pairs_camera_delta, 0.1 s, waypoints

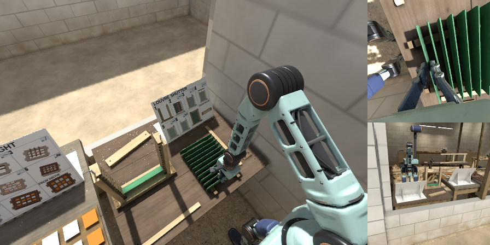R 208 301 892, -1 62 78, -54 -66 52, 12. Base. Camera 948, 1 -61 -79

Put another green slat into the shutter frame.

position x=+0 y=+0 z=-1 rotation rx=+0.3 ry=-0.1 rz=+0.1 grip=-12 | base forward=+0 left=+0 turn_left=+0.0
